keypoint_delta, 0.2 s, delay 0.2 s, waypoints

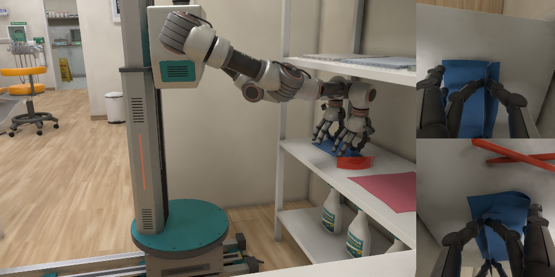R 577 443 1269, 6 98 17, -98 9 -18, 0, tips 0 -11 145, 23 85 143, 0 4 148, -23 79 145. L 545 442 1430, 6 99 13, 98 -9 18, 0, tips 0 8 146, 23 -79 145, 0 -7 148, -23 -79 145. Base. Camera 477, -1 29 96, 100 3 0

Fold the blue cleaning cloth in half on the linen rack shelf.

R502498500546495509464505494t500481500i500517487m500525499r500523486 L503499500545494508463504494t500522500i500477485m500479499r500477485 B501500500
